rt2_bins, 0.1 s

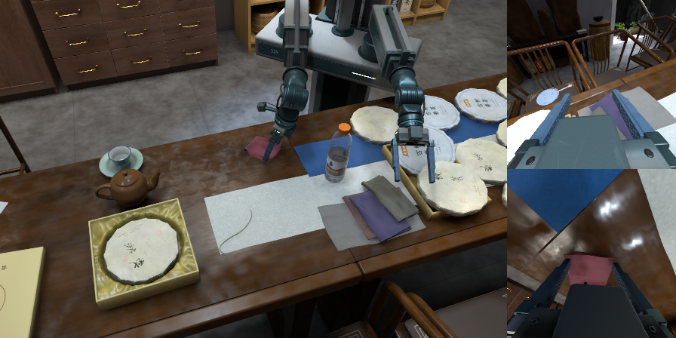R 585 -9 22, 0 -27 -96, 100 0 0, 80. L 630 433 147, 82 37 -44, 41 -91 0, 80. Camera 1500 399 982, -61 -32 -73, -46 89 0

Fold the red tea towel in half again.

0 128 128 127 128 128 128 0 128 128 127 128 128 128 0
